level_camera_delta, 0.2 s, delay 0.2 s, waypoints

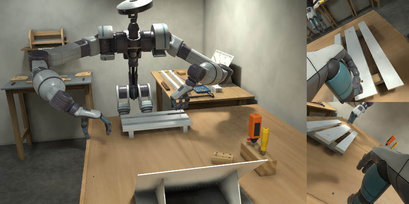R -304 616 1382, 19 98 3, 97 -20 16, 80, tips 22 7 153, 30 108 155, 6 108 155. L 143 603 1658, 11 99 13, 95 -14 27, 0, tips 24 -47 133, 28 -66 135, 9 -55 81. Base. Camera 1496, -1 31 95, 100 3 0

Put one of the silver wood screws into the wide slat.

R500499500500500500501t500500500i500500500 L501502501506500495500t500497499i501502498m500500499 B500500500
